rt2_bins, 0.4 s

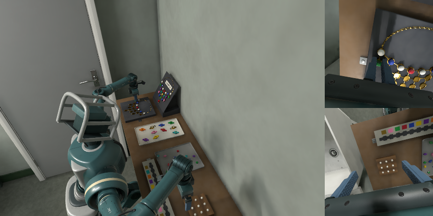R 353 -326 236, 0 0 -100, 0 100 0, 110. L 354 683 41, 1 0 -100, -1 -100 0, 13. Base. Camera 157 -792 1124, 21 75 -63, 95 -31 -5

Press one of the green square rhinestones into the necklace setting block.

0 128 128 128 128 128 128 0 128 128 126 128 128 128 190 128 128 128
